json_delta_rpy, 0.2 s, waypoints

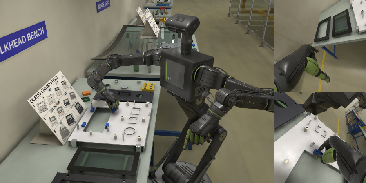R 404 -208 64, 0 0 -100, -74 67 0, 2, tips 16 36 124, 16 61 125, 7 45 62, -10 43 56, -22 41 51. L 370 457 196, 1 0 -100, -99 17 -1, 71, tips 15 13 123, 16 -104 124, 6 -43 74, -10 -40 66, -21 -39 60. Base. Camera 1038 1034 846, -49 -75 -43, -83 55 -1

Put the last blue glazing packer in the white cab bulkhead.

{"right": {"position": {"x": -2.7, "y": -0.5, "z": -0.9}, "grip": 0.00, "thumb": {"thumb_x": 2.1, "thumb_y": 15.8, "thumb_z": -5.3}, "index": {"index_x": 2.0, "index_y": -15.2, "index_z": -5.2}, "middle": {"middle_x": 0.0, "middle_y": 0.2, "middle_z": 0.7}, "ring": {"ring_x": -0.2, "ring_y": 0.2, "ring_z": -0.4}, "little": {"little_x": 0.4, "little_y": 0.0, "little_z": 0.0}}, "left": {"position": {"x": 0.2, "y": 0.0, "z": 0.0}, "rotation": {"roll": 0.1, "pitch": -0.1, "yaw": 0.0}, "thumb": {"thumb_x": 0.1, "thumb_y": 0.0, "thumb_z": 0.1}, "index": {"index_x": 0.0, "index_y": -0.9, "index_z": 0.0}, "middle": {"middle_x": 0.0, "middle_y": 0.0, "middle_z": 0.1}, "ring": {"ring_x": -0.1, "ring_y": 0.1, "ring_z": -0.8}, "little": {"little_x": 0.2, "little_y": 0.0, "little_z": 0.1}}, "base": {"forward": 0.0, "left": 0.1, "turn_left": 0.0}}
